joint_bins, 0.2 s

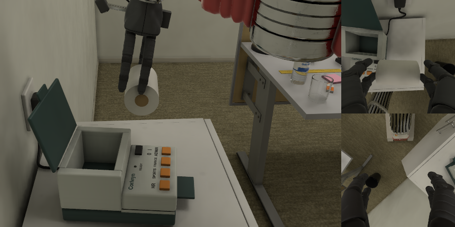R joints 85 13 -62 80 79 -115 -28, 542 -48 274, 0 0 -100, 0 100 0, 126, tips 18 -74 147, 18 74 147, -18 74 147, -18 -74 147. L joints 93 26 -86 53 -101 91 -22, 693 275 204, 13 12 -98, 66 -75 0, 113, tips 18 64 147, 18 -65 147, -18 -58 148, -18 57 147. Torso joints 531. Camera 226 787 504, 51 -71 -49, -80 -60 5

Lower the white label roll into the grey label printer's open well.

128 128 128 128 128 128 128 255 128 128 128 128 128 128 128 128 128 128 128 128 134 147 130 142 130 133 116 227 128 128 128 128 128 128 128 128 128 128 128 128 128
